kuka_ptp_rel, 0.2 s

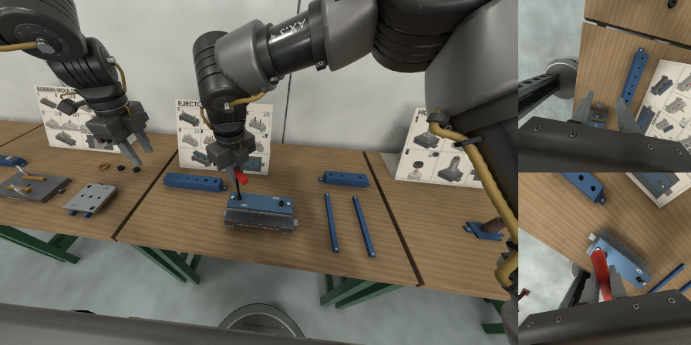R joints 130 -17 -116 87 -52 40 -30, 452 100 225, 1 0 -100, 74 -68 1, 18. L joints 143 43 -128 115 -76 34 60, 452 345 284, 0 0 -100, 100 -6 0, 40. Torso joints 730. Base. Camera 130 7 577, 69 6 -72, 9 -100 0

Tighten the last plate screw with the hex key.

R: PTP_REL {A1 0.37, A2 0.07, A3 0.15, A4 -0.11, A5 -0.13, A6 0.42, A7 -0.12}
R: GRIP(0.0)
L: PTP_REL {A1 0.03, A2 0.01, A3 0.01, A4 0.06, A5 0.00, A6 0.00, A7 0.05}
